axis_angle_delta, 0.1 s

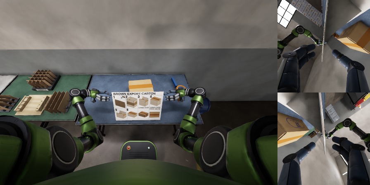R 494 -231 231, -14 97 -22, -87 -1 50, 44, tips 0 -31 145, 12 30 146, -12 30 147. L 489 247 230, -12 -97 -21, 87 1 -50, 44, tips 0 31 146, 12 -30 146, -12 -30 147. Base. Head 0 57. Camera 104 0 889, 54 0 -84, 0 -100 0

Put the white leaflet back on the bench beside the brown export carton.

right position: 0.1 -0.8 0.2; rotation: -0.46 -0.58 0.67 0.1; gripper: 4.4; thumb: 0.0 0.0 0.0; index: 0.0 0.0 0.0; middle: 0.0 -0.1 0.0
left position: 0.1 0.8 0.2; rotation: 0.87 0.49 0.09 0.1; gripper: 4.4; thumb: 0.0 0.0 0.0; index: 0.0 0.0 0.0; middle: 0.0 0.0 0.0
base: 0.0 0.0 0.0
head: 0.2 0.0
